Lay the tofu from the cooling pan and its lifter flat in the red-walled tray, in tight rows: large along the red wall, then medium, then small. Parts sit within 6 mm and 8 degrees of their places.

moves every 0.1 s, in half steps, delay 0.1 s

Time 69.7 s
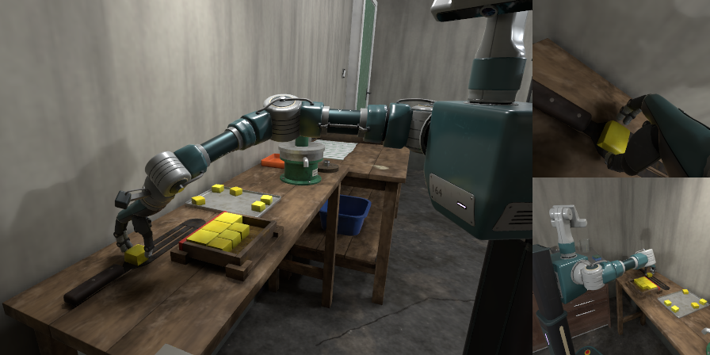C518 R425599421500600500412500547054t515512624i524581626m507582625r491540565l479539559e512526458

Rt500505500i500495500m500495500
Rm500495500
Rt500504500i500494500m500495500
Rt499504500i500494500m500495500
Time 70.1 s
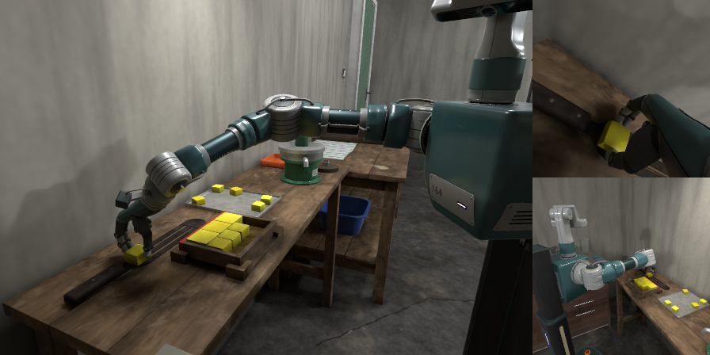C518 R425599421499600499412500547045t516516624i524577626m507577625r491540565l479539559e512527458

Rt499504500i500494500m500495500
Rt500499500i500498500m500495500
Rt501504499i500497499m499499499
Rt501505499r499501498l500500498
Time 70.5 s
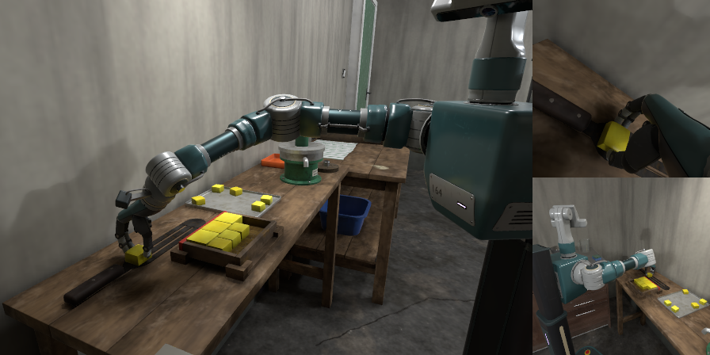C518 R425599421499600499412500547041t515516625i524572626m507572626r491540565l479539559e512527458

Rt500507499i500497499m500499499r500500497
Rr500500497l500500497
Rr500500497
hold
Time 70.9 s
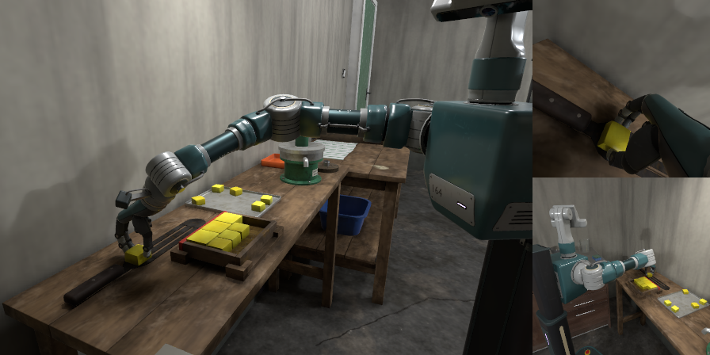C518 R425599421499600499412500547040t515518624i524572625m507573625r490540563l479539557e512527458

R502494497
R504472498t501505500r500501499l500501499
R509448501
R534428515e516448536
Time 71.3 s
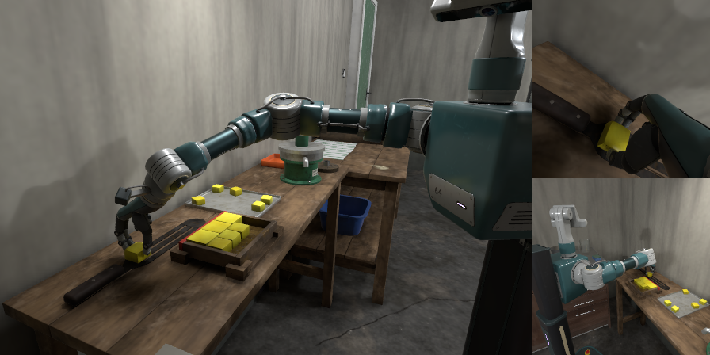C518 R425596421499600499412500547040t515517624i524572625m507573625r490541561l478540555e512525458

R566426528e531442567
R596446542500498500500e544450589
R613476549e555470599
R620494552501498498500
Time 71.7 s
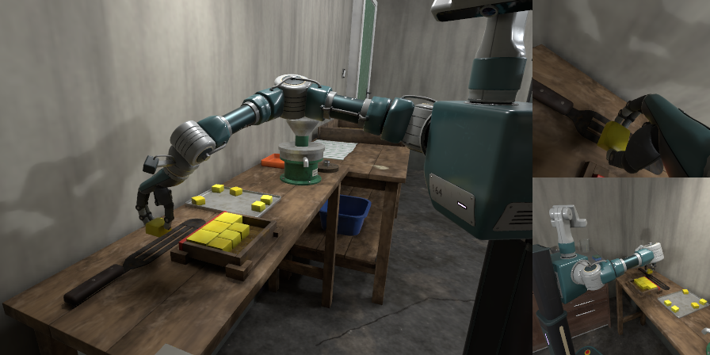C518 R440583428499600500411499546040t515517625i524572625m507573625r490541560l478540555e519514472

R623498552500498497500
R623500552500496497500
R623500552
R621502551
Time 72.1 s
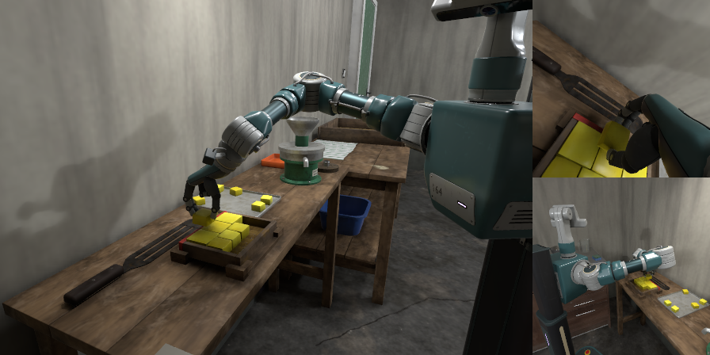C518 R465583439499600499410499544040t515517625i524572625m507573625r490541560l478540555e533512492

R614504548501498496500
R591508538e572514554
R565510527e551514535
R533506512e531508522
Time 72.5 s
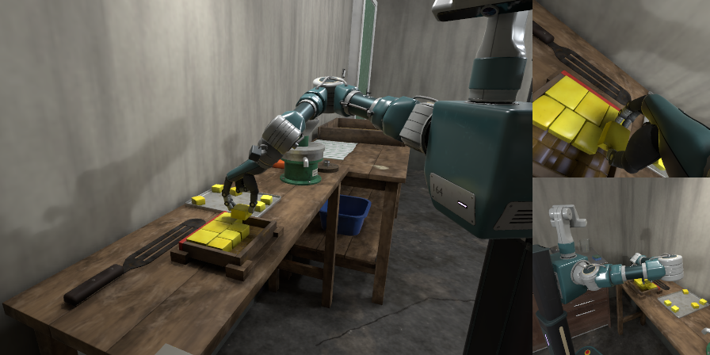C518 R486584449500600499410500544040t515517625i524572625m507573625r490541560l478540555e550515507

R513502502
R504500498
hold
hold
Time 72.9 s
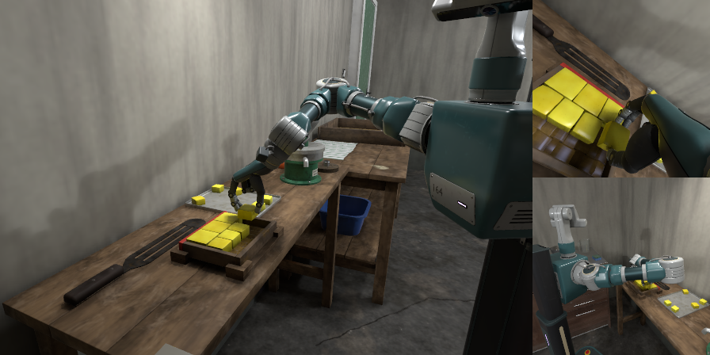C518 R489585450501600500410501543040t515517625i524572625m507573625r490541560l478540555e553516509

hold
R502498501
hold
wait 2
R499500494512502497500
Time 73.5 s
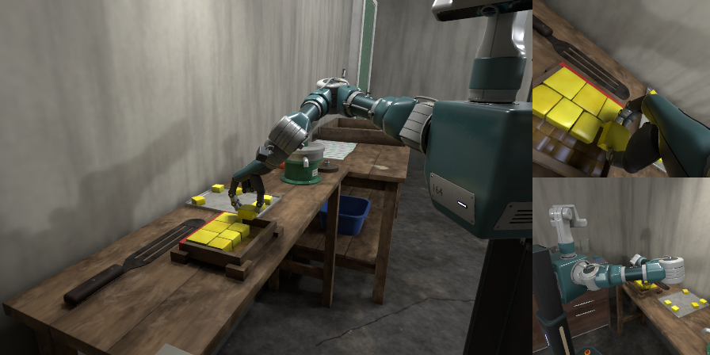C518 R489584450501600500410501544040t515517625i524572625m507573625r490541560l478540555e553516509

R499502492522502494500
R497512490519502494500
R501522496
R501516496
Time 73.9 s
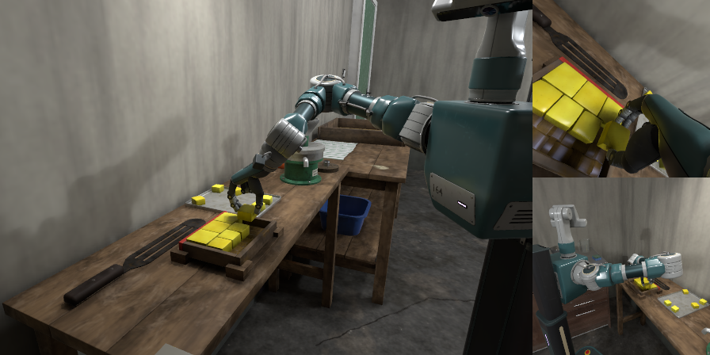C518 R488586450504599510411499545040t515517625i524572625m507573625r490541560l478540555e546514504

R499504492
R500500490
R502504494499500502500
R504506501492500504500
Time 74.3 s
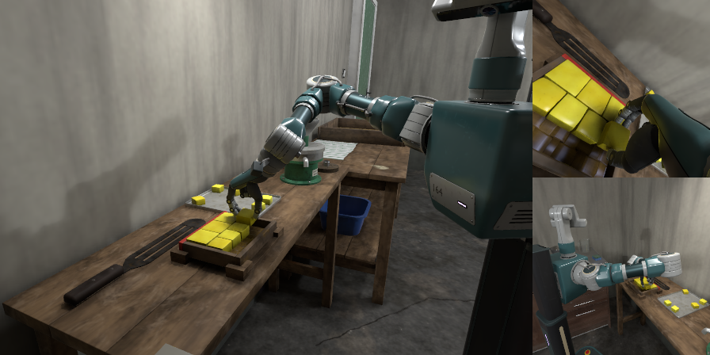C518 R488588449505599511411499545040t515517625i524572625m507573625r490541560l478540555e544514503

R506504505487500508500
R509506504494500518500
R513508499502500528500
R515510493509498531500
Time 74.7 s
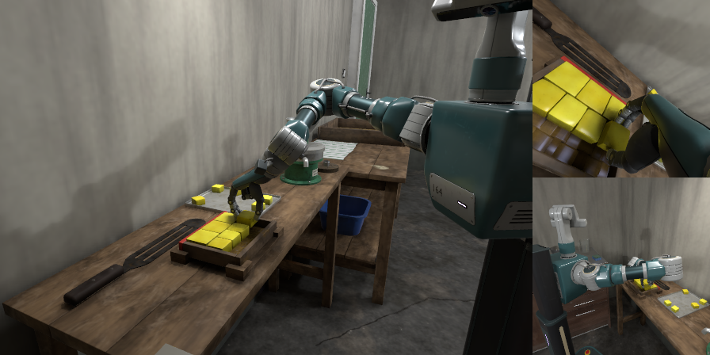C518 R488589449498600505411496545040t515517625i524572625m507573625r490541560l478540555e548517506

R513510492513498529500
R508510496509500519500e489508495
R502508501t501504500e498504499
Rt500501500i500499500m500499500e503500502
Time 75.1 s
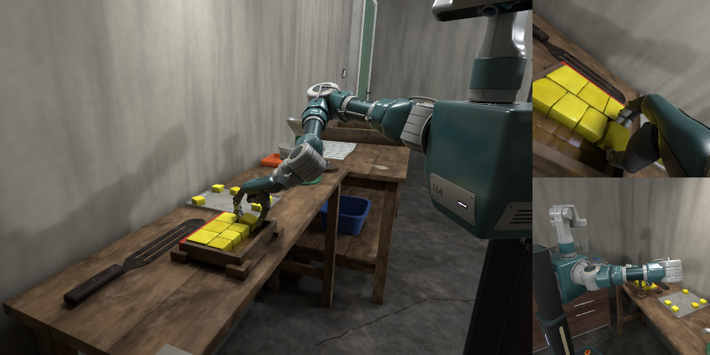C518 R490592449479597512413476543040t515517625i524572625m507573625r490541560l478540555e547520506

Rt500499500i500501500m500501500
Ri500503500m500502500
Rt500499500i500504500m500503500
Rt500498500i500505500m500504500
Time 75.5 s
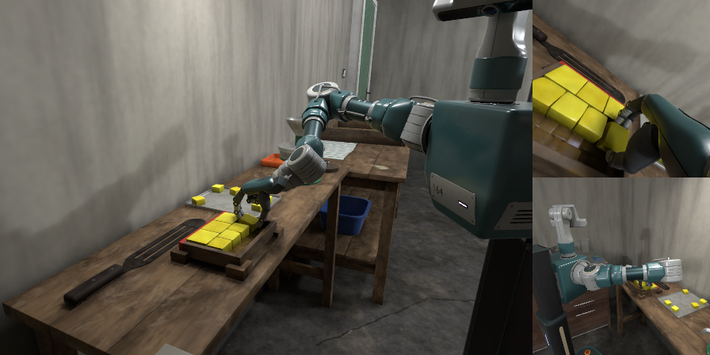C518 R490592449478597512413475544042t515515625i524571625m507573625r490541560l478540555e547520506

Rt500498500i500506501m500505501
Ri500507501
Rt501500500i500507501m500505501
Ri501508501
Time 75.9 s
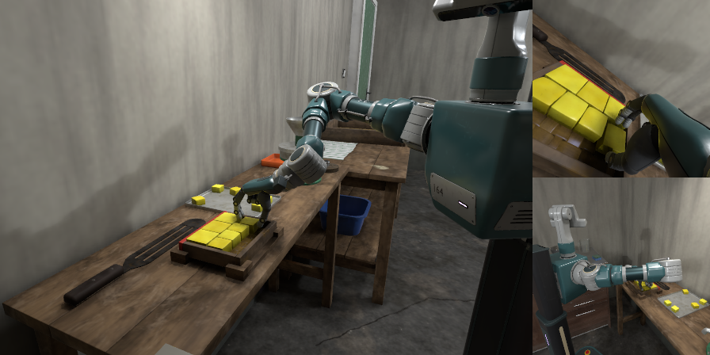C518 R490592449478597512413475544046t515513625i524573625m507576625r490541560l478540555e547520506

Ri501508501
Ri501509501m500505501
Ri501510501
hold
Ri501511500m501505500
hold
R496500505i502512500
R494496508m500501501
